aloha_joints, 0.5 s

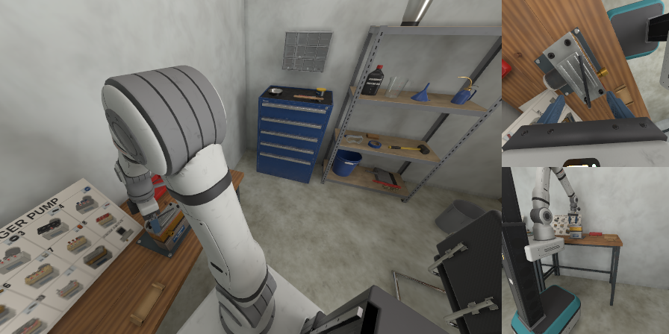R joints -3 8 125 11 46 93, 456 50 969, 2 14 -99, -99 14 0, 80. Torso joints 455. Base. Head -51 40. Camera -22 85 1496, 48 -59 -64, -77 -63 0
[-0.048, 0.146, 2.176, 0.190, 0.800, 1.631, 0.73, 0.455, 0.000, 0.000, 0.000, -0.886, 0.701]

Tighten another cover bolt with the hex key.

[-0.009, 0.055, 2.257, 0.003, 0.829, 1.766, 0.73, 0.455, 0.000, 0.000, 0.000, -0.886, 0.701]
